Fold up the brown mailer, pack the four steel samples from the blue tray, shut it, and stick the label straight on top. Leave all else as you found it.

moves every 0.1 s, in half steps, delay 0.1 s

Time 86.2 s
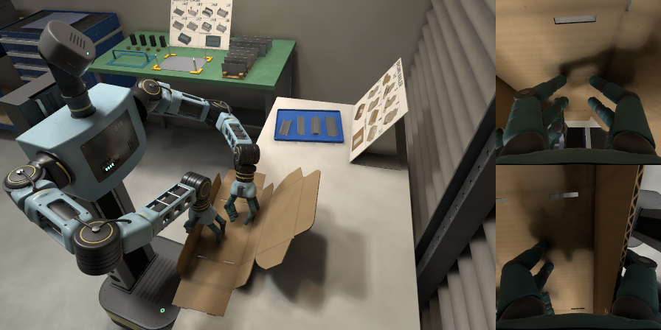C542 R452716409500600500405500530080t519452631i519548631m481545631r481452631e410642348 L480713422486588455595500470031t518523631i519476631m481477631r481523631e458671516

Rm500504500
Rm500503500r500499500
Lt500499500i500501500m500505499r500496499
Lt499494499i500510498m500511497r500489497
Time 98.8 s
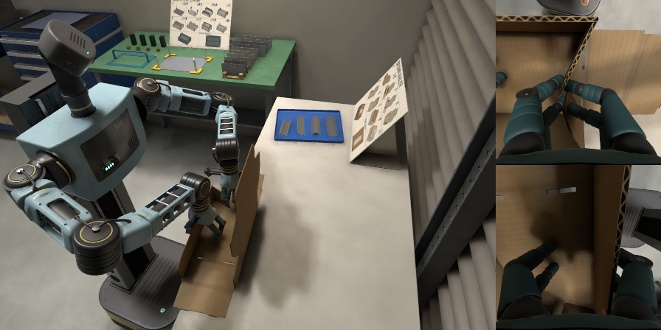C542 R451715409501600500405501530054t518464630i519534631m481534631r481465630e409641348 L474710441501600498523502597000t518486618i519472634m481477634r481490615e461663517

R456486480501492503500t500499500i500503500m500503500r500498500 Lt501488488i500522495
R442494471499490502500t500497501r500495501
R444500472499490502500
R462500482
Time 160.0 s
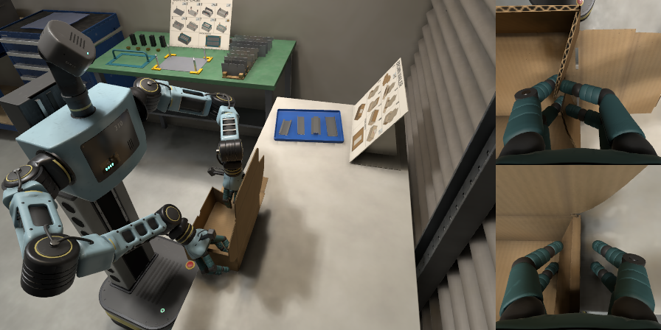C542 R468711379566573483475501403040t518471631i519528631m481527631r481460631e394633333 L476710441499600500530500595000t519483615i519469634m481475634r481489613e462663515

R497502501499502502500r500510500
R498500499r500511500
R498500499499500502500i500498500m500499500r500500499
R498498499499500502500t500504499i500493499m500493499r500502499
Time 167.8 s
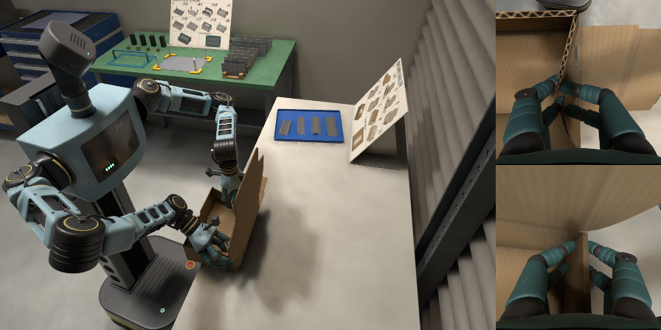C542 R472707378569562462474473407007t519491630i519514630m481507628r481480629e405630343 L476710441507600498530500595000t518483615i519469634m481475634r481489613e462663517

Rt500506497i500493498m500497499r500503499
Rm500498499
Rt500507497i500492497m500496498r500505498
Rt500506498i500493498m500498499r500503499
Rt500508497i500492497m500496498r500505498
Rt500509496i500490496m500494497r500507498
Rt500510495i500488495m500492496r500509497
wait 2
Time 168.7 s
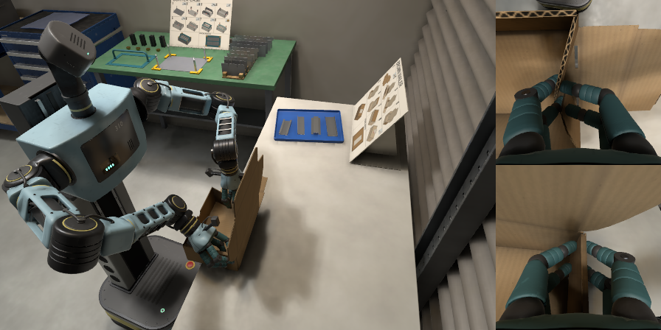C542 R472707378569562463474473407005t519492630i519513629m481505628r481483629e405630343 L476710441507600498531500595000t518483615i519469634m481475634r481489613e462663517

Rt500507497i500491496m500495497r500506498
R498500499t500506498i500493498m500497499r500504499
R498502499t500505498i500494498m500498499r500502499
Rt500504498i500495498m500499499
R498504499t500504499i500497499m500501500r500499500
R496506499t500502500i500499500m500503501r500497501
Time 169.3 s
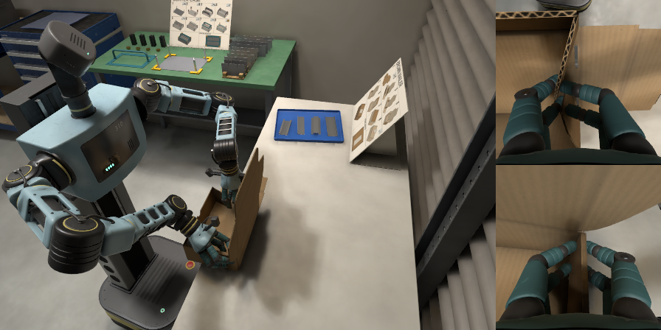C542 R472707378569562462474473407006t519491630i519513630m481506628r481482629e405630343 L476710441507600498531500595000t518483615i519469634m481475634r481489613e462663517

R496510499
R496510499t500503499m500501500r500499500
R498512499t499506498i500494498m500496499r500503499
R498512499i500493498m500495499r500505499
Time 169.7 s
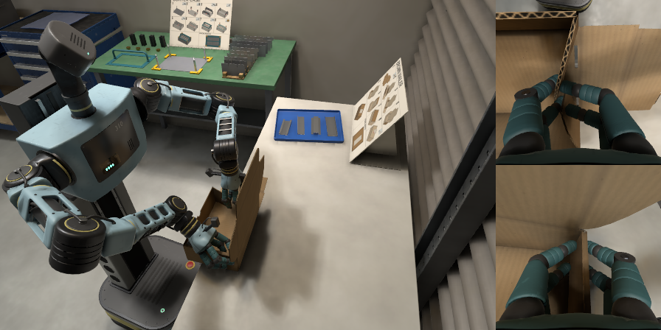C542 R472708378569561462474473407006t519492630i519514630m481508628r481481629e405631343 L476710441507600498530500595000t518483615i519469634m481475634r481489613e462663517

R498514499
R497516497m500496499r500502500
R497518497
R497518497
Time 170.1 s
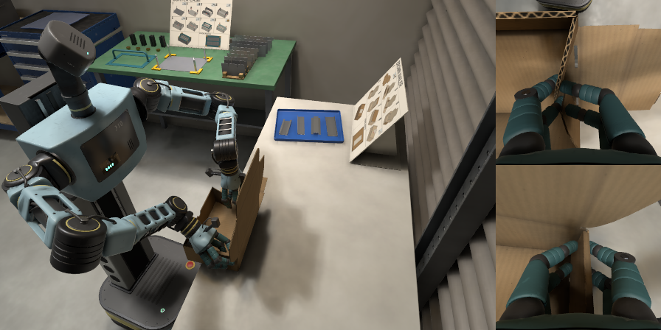C542 R472709378569562462474473407006t519493630i519515630m481507629r481483629e405631343 L476710441507600498530500595000t518483615i519469634m481475634r481489613e462663517

R497520497
R497520497
R497520495
R499520496
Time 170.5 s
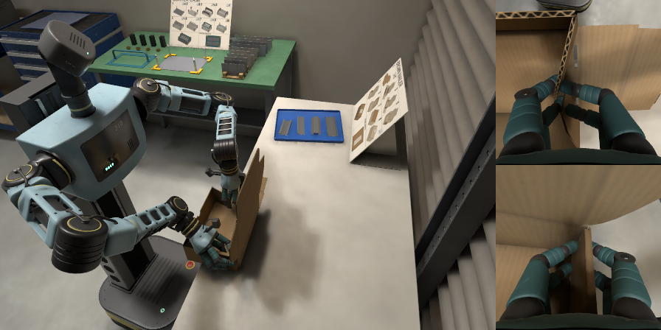C542 R471710378568562462473472408006t519493630i519515631m481507629r481484629e406632344 L476710441507600498530500595000t518483615i519469634m481475634r481489613e462663517

R499520496
hold
hold
hold
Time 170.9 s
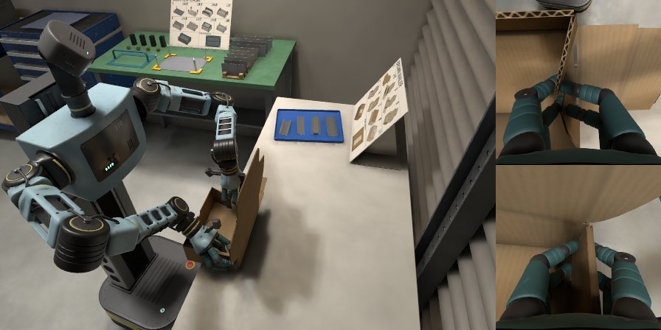C542 R472711379568562461473472408006t519494630i519515631m481508629r481484629e406633344 L475710441507600498530500595000t518483615i519469634m481475634r481489613e462663517

hold
R497512495501496496500
R497512495502496494500
R497512495502494492500
hold
R497512495501494492500
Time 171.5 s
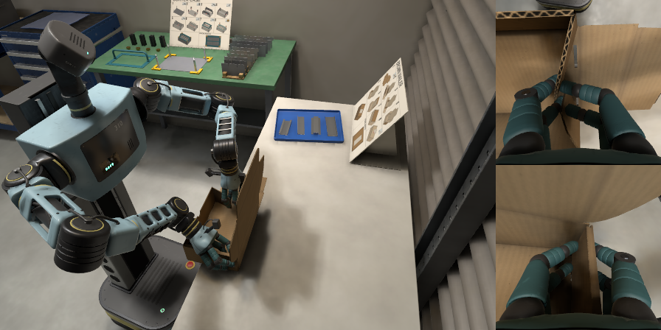C542 R472711379569562461473472408006t519494630i519515631m481508629r481484629e406633344 L475710441507600498531500595000t518483615i519469634m481475634r481488613e462663517

R495512494501494492500
R495510494501494490500
R495510494503494490500
R495510494504494489500
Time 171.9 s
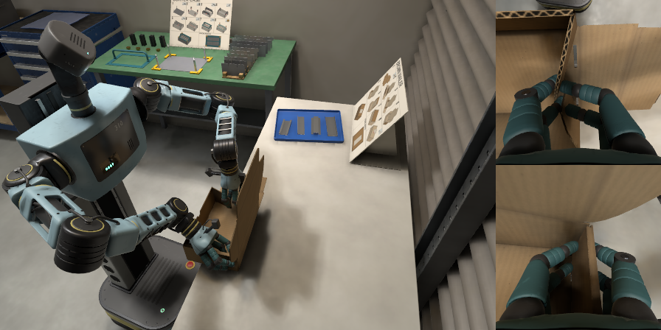C542 R472711379569561461473472408006t519494630i519516631m481508629r481484629e406633344 L475710441507600498531500595000t518483615i519469634m481475634r481488613e462663517

R495510494502494488500
R495510494502492488500
R495510494502492486500
R495510494502492486500
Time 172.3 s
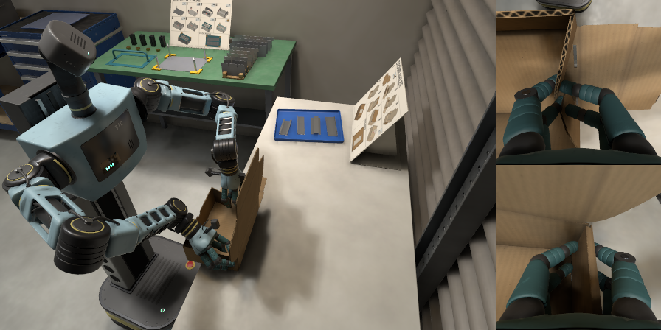C542 R472711379570560462472473408006t519494630i519516631m481508629r481484629e406633344 L475710441507600498531500595000t518483615i519469634m481475634r481488613e462663517

R495512494502492486500
R495512494500492485500e499504497
R495512494501492484500e503500503
Re505496506
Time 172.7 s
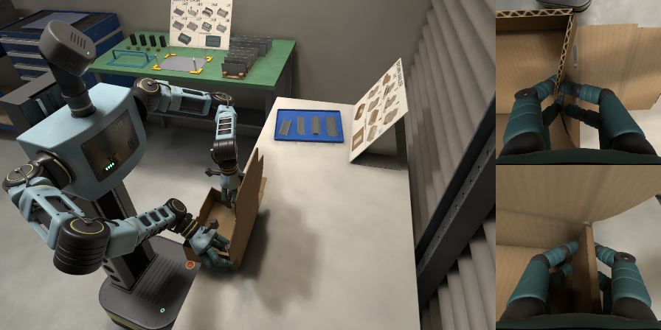C542 R471711379571559462472474408006t519494630i519516631m481508629r481484629e406633344 L475710441507600497531500595000t518483615i519469634m481475634r481488613e462663517

R495512494501490484500e506494508
R495512494501490484500e507492511
R495512494501490484500e510488514 L503506499
R495514494502490482500e510490514 L503506499505500497500
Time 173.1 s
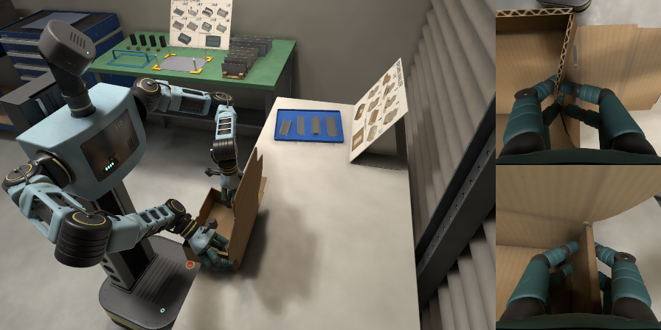C542 R471711379573557462472475407006t518494630i519516631m481509630r481484629e408629347 L475710441507600497531500595000t518483615i519469634m481474634r481488612e462663517

R495514494e512492516
R494514494502490482500i500490496e511496518
R495514494502490482500e511496518
R494514494500490481500e513498519
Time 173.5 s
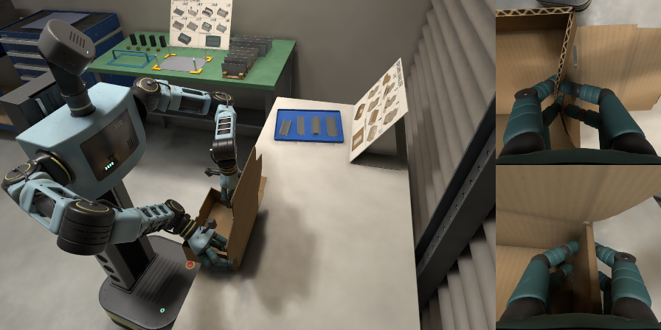C542 R471710379574556463472476407006t518494630i519517631m481510630r481484629e410625350 L475710441508600497531500595000t518483615i519469634m481474634r481488612e462663517

R494514494500490479500e513500519
R494514494500490479500e514502521
R495516494500490479500e514504521
R495516494500490479500e512508514
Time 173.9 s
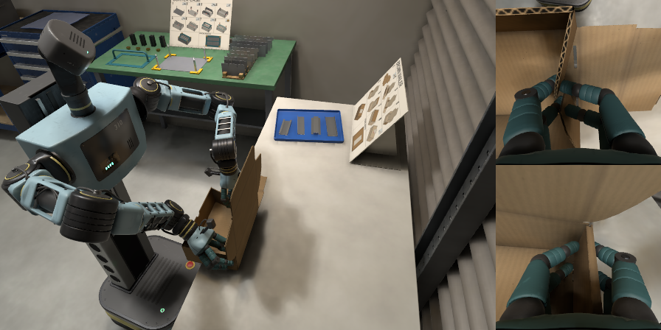C542 R471710379575555463471477407006t518495630i519517631m481510630r481484629e412621354 L475710441508600497531500595000t518483615i519469634m481474634r481488612e462663517

R495516494e511514512
hold
hold
hold
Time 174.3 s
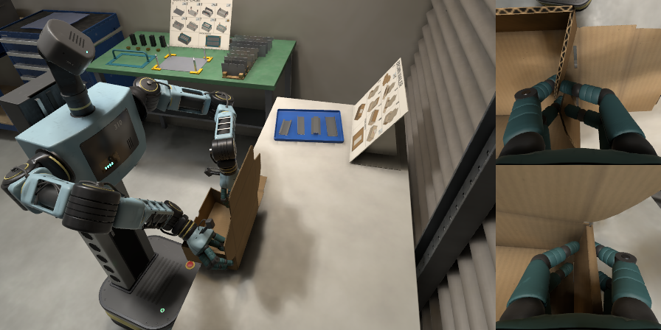C542 R471710379576554464471478407006t518495630i519517631m481511630r481484629e412620356 L475710441508600497531500595000t518483615i519469634m481474634r481488612e461663517

R498516493t500505498i500486495m500489496r500504499
Rt500511494i500475488m500479489r500514494
Rt500517489i500466480m500470481r500524487
R500516494i500466480m500470481r500520489
hold
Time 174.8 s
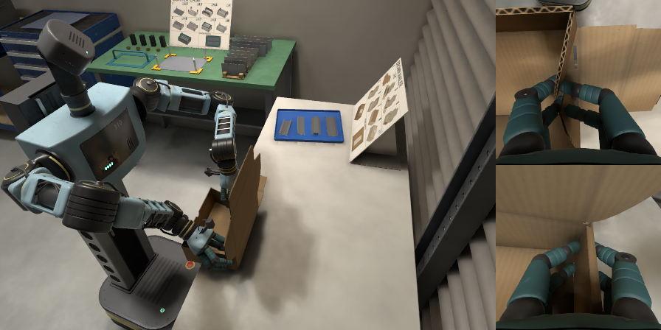C542 R471710379576554464471478407003t518497628i519517631m481510630r481490627e412620356 L475710441508600497531500595000t518483615i519469634m481474634r481488612e461663517

hold
R502516494
hold
R502516492
hold
R504516493498490480500
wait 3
R502516492499490483500t500508496i500481492m500484492r500509496
Rt500499500i500499500m500499500r500499500
Rt500498500i500502500m500502500r500498500
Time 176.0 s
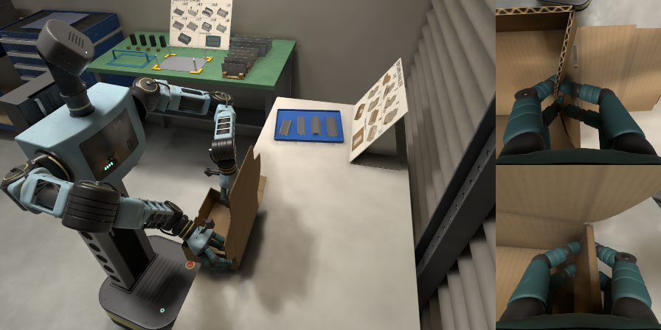C542 R471710379576554464472478407005t518496629i519518631m481511630r481490627e412620356 L475710441508600497531500595000t518483615i519469634m481474634r481488612e461663517

R502516492499492483500t500496500i500504500m500504500r500496500
R501514492498492485500t500485501i500509499m500510500r500488502
Rt500479502i500515499m500517500r500483503
Rt500482502i500512499m500518500r500487503
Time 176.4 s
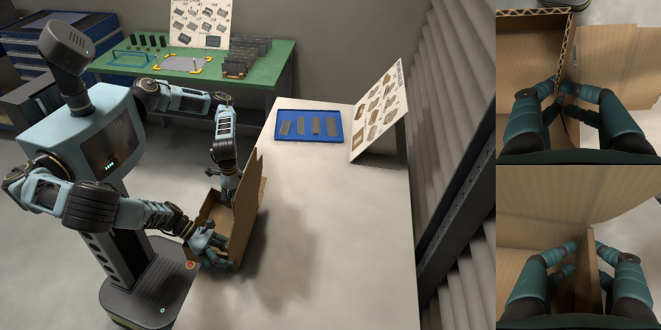C542 R472710380577554466473479406027t518483630i519526631m481520631r481480628e412619355 L475710441508600497531500595000t518483615i519469634m481474634r481488612e461663517

R496514492498496487500i500503499m500516499r500493502
Rt500495500i500497500m500511499r500497501
Rt500498500r500498501
R498512493499496489500m500502500
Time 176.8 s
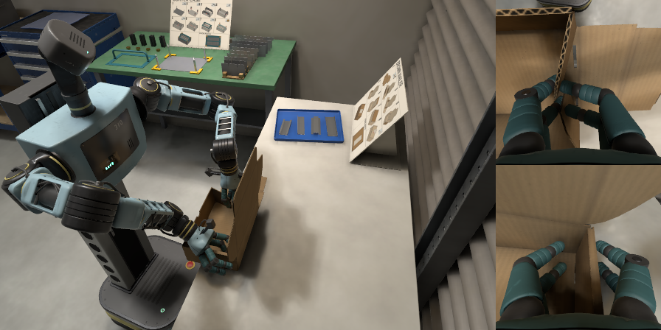C542 R472710380577554466473478406041t518473631i519530631m481535630r481473630e412619355 L475710441507600497531500595000t518483615i519469634m481474634r481488612e462663517

Rm500499501
Rm500497501
R496510492499496489500m500496501
Rm500495501
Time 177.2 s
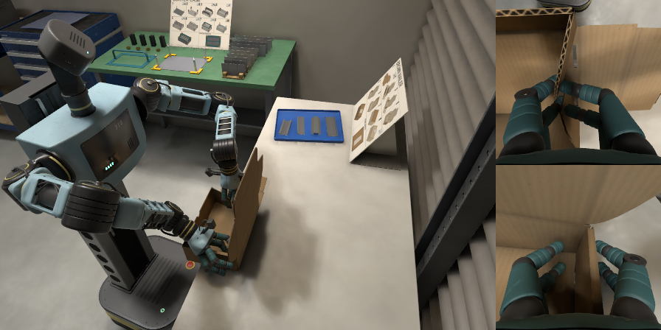C542 R472710379576555466473478406040t518472631i519528631m481534631r481472631e412619355 L475710441507600497531500595000t518483615i519469634m481474634r481488612e462663517

R495510494m500495500
R495508494501496492500m500495500
R495506496502496494500m500496500
R495506496503498497500
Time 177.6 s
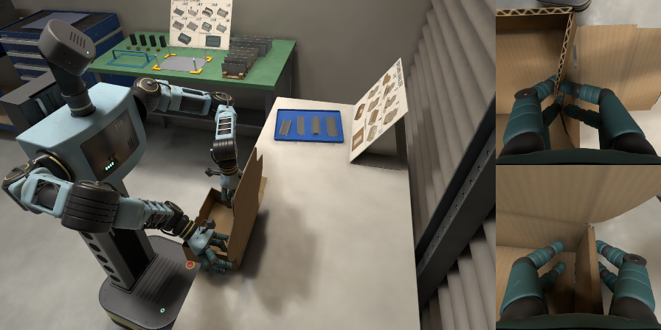C542 R472710379575556466473479406040t518472631i519528631m481529631r481472631e412619355 L475710441507600497531500595000t518483615i519469634m481474634r481488612e462663517

R495504496505498497500m500498500
R494502498504498499500
R494500498504498499500e491506482
R494498500504498501500e488508477
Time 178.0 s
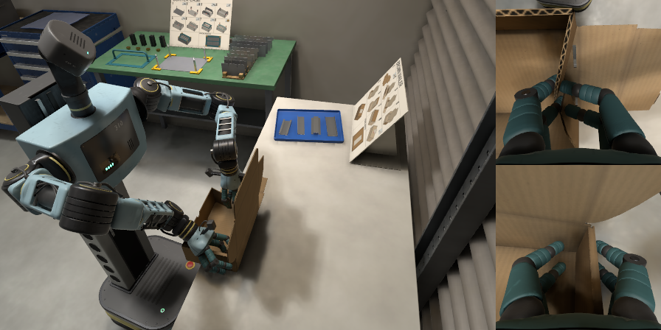C542 R471711379574558466473480406040t518472631i519528631m481528631r481472631e411619354 L476710441507600497531500595000t518483615i519469634m481474634r481488612e462663517

R496496501505498504500e486512472 L499506502
R496494501505498504500e485508474
R496494501506498506500e483506474
R496496501506498506500m500501500e484508476
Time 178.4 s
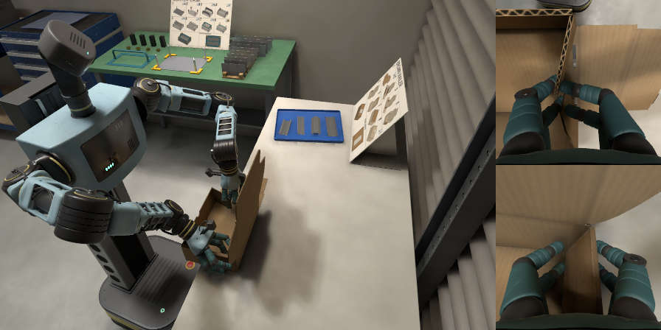C542 R471710379573561468473482405040t518472631i519528631m481528631r481472631e409620350 L476710440507600498531500595000t518483615i519469634m481474634r481488612e461663517

R495494503506500508500
R495494503506500508500e488502484
R495496503506500508500r500501500
R495496503504500508500e490504486
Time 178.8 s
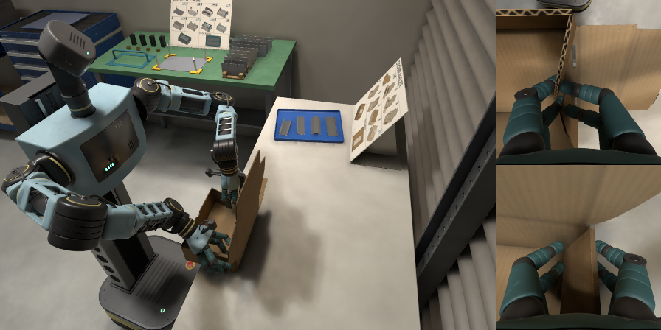C542 R470709380570565470474484405040t518472631i519528631m481528631r481471631e407620348 L476710440507600498531500595000t518483615i519469634m481474634r481488612e461663517

R496496501504500508500
R497496501504502508500r500502500e490510484
R497496501506502508500
R497496501506502508500
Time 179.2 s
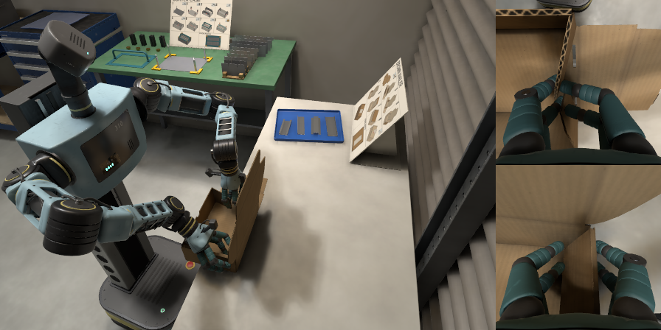C542 R470709380567568471473485405040t518472631i519528631m481528631r481471631e405621345 L476710441507600498531500595000t518483615i519469634m481474634r481488612e461663517

R496496501504500508500r500503500
hold
R497498501501500503500
hold
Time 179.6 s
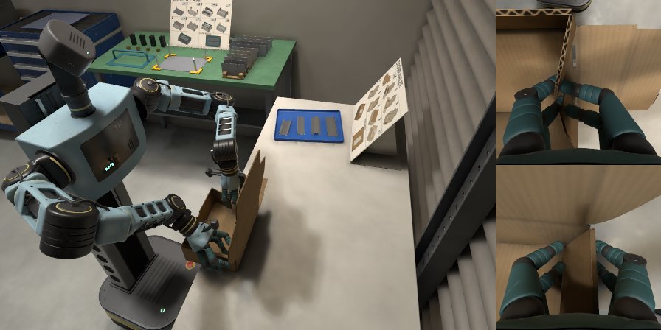C542 R469708380565571472474486404040t518472631i519528631m481528631r481472631e405620345 L476710440507600498531500595000t518483615i519469634m481474634r481488612e461663517

hold
hold
R484492497504504495500 L499506502504500499500
R470484495509506490500r500502499
R459478491513510485500 L499508502506500502500
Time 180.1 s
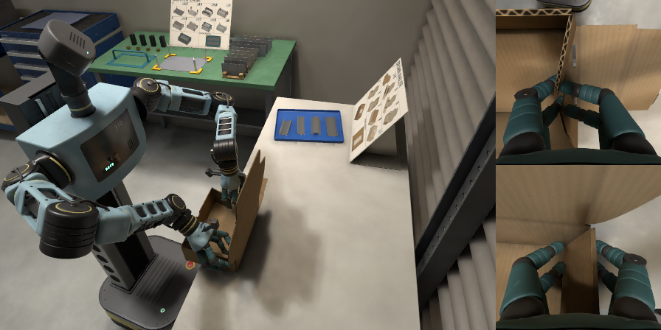C542 R468708380565571472473488405040t518472631i519528631m481528631r481472631e403620343 L476710440507600497531500595000t518483615i519469634m481474634r481488612e461663517

R456476492513510485500
R458474495509510486500 L499508502506500502500
R462472501500506485500 L501508503506500502500
R468472507490504486500 L501508504508500502500
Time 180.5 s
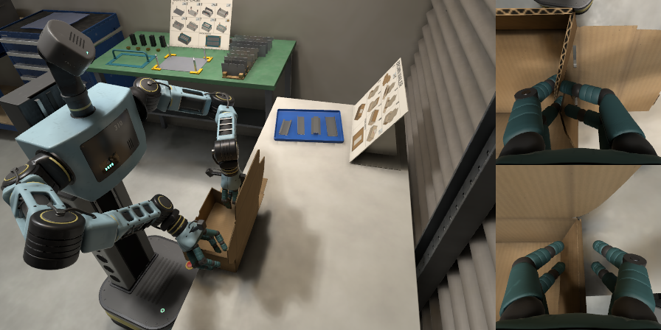C542 R462704379569568473467496406040t518472631i519528631m481528631r481471631e399621339 L475710440505600498531500595000t518483615i519469634m481474634r481488612e462663517

R476474511481502488500r500503499 L501508504508500502500
R484482510482500492500
R492490506489500496500
Rr500503500
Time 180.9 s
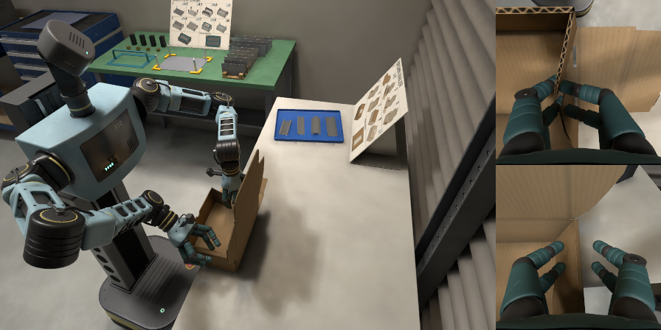C542 R458700380573560467466491407040t518472631i519528631m481528631r481472631e401620341 L475711440503600499531500595000t518483615i519469634m481474634r481488612e462663516

hold
hold
Rt500491500i500490501m500489500r500499500
Ri500491502r500508500
Ri500491501m500489500r500512500
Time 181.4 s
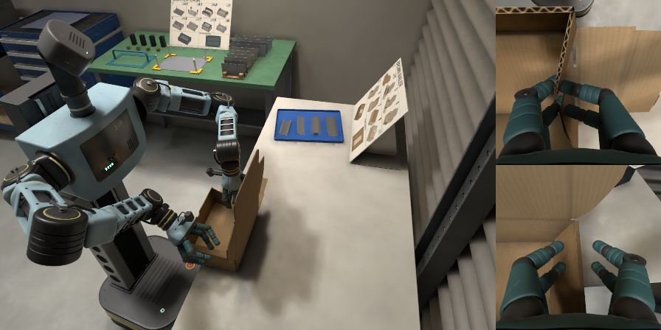C542 R458700381573560467465490407040t518468631i519525632m481524631r481472631e401620341 L475711440503600499531500595000t518483615i519469634m481474634r481488612e462663516

Ri500489500m500492500
Ri500488499r500514499
Rr500516497
Ri500494499r500516495
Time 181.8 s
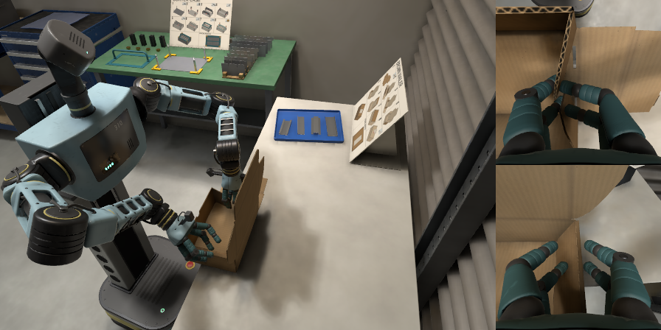C542 R458700381573560467466490407032t518464631i519512632m481515631r481477633e401620341 L475711440503600499531500595000t518483615i519469634m481474634r481488612e462663516

Rr500512496
R499498497r500507497
Rr500502497
Rr500499497
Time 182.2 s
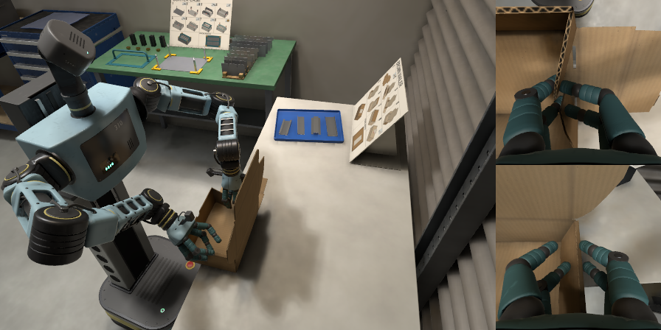C542 R458700381573560467466490407029t518464631i519508631m481514631r481480632e401620341 L475711440503600499531500595000t518483615i519469634m481474634r481488612e462663516

Rr500497497
Rr500498498
hold
Rr500502502
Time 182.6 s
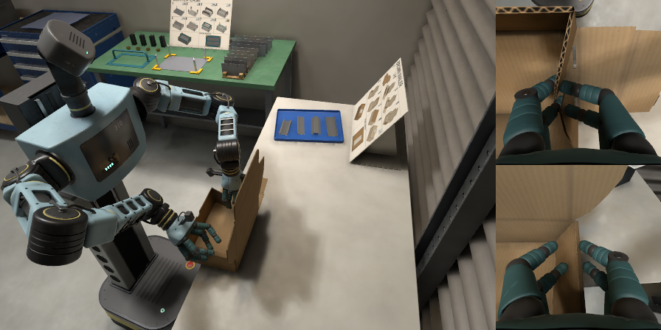C542 R458699381573560467465490407029t518464631i519508631m481514631r481475629e401620341 L475711440503600499531500595000t518483615i519469634m481474634r481488612e462663516

Rr500506503
Rr500508503
Rr500518494
Rr500518494
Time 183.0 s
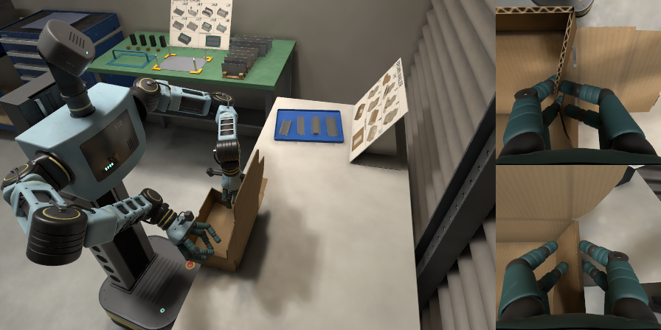C542 R458699381573560467466490407029t518464631i519508631m481514631r481477632e401620341 L475711440503600499531500595000t518483615i519469634m481474634r481488612e462663516

Rr500516493
hold
Rr500513495
hold
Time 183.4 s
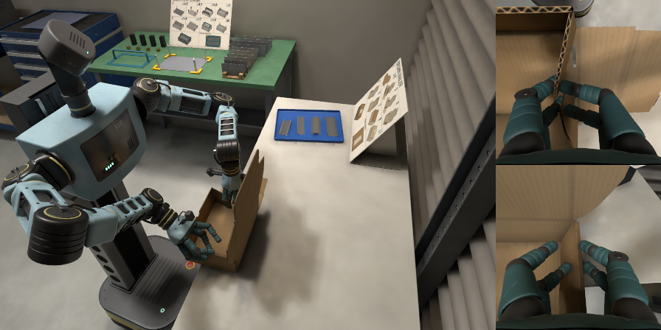C542 R458699381573560467466490407029t518464631i519508631m481514631r481482630e401620341 L475711441503600499531500595000t518483615i519469634m481474634r481488612e462663516

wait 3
Ri500491495
hold
Ri500492495
Ri500495496
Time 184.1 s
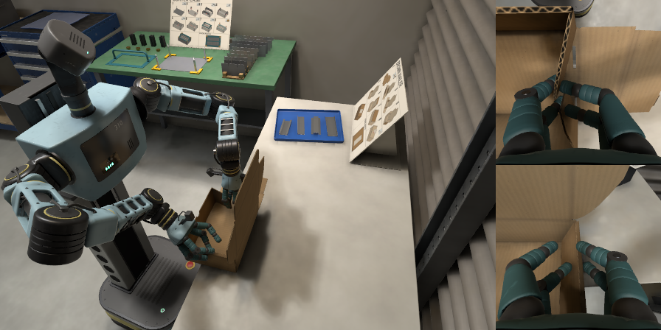C542 R458699381573560467466490407022t518464631i519502628m481514631r481482630e401620341 L475711441503600499531500595000t518483615i519469634m481474634r481488612e462663516

hold
hold
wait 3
R497506495
R497510495
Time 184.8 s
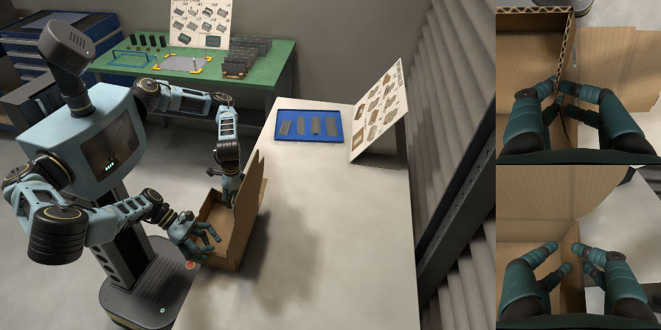C542 R458699381573560467466490407018t518464631i519498624m481514631r481482630e401620341 L475711441503600499531500595000t518483615i519469634m481474634r481488612e462663516

R497516495
R497516495
R497518497
R497516497
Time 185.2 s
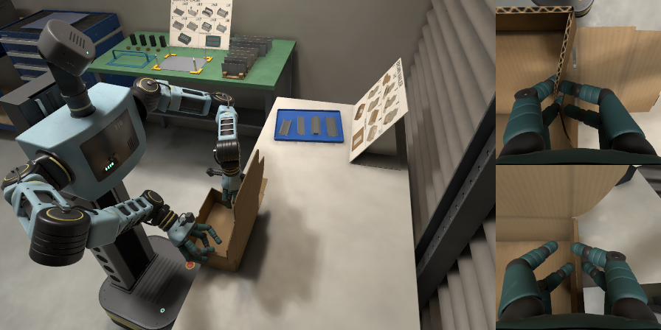C542 R458701381573560467466490407018t518464631i519498624m481514631r481486629e401621341 L475711440503600499531500595000t518483615i519469634m481474634r481488612e462663516

R497516497
hold
hold
hold
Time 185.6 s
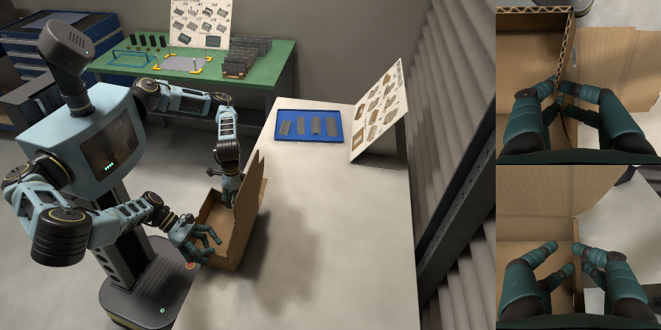C542 R458702381574558467465491407018t518464631i519498624m481514631r481487628e402622341 L475711441503600499531500595000t518483615i519469634m481474634r481488612e462663516

R495514496i500500501
R495516496
R495518496
R497520497
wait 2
R495520496
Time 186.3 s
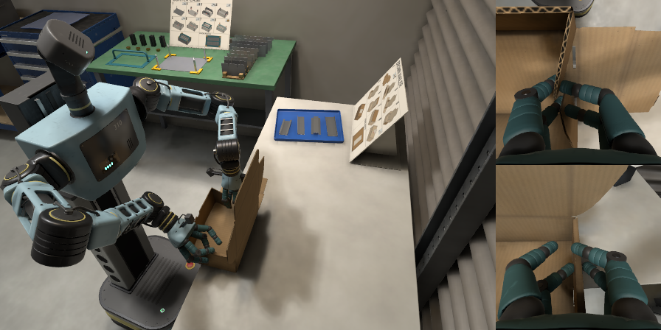C542 R458702381574558466465491407018t518464631i519498624m481514631r481487628e402623341 L475711441503600499531500595000t518483615i519469634m481474634r481488612e462663516

hold
Ri500501502
Ri500501503
hold
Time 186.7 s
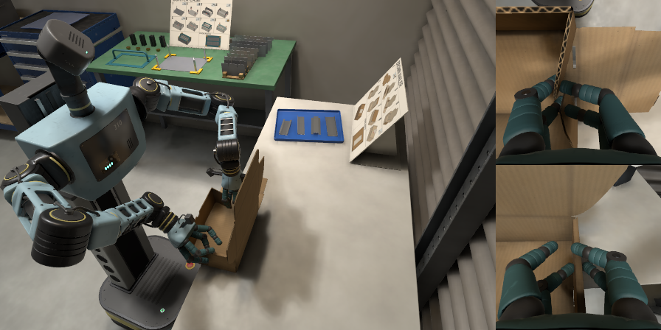C542 R458702381574558467465491407018t518464631i519498624m481514631r481487628e402623341 L475711441503600498531500595000t518483615i519469634m481474634r481488612e462663516

hold
hold
hold
R497510497
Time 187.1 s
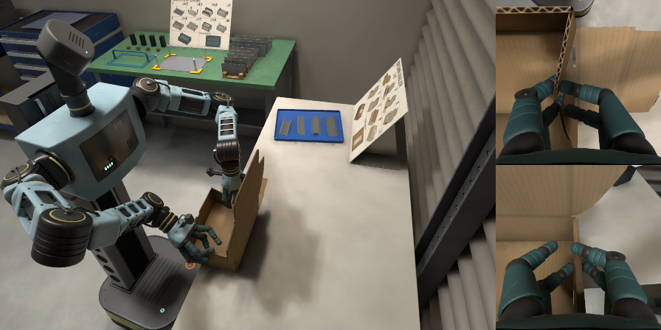C542 R458702381574558466465491407018t518464631i519498624m481514631r481487628e402623341 L475711441503600499531500595000t518483615i519469634m481474634r481488612e462663516

R496500499
R496492499
R496486499i500501500
R498484499i500502499
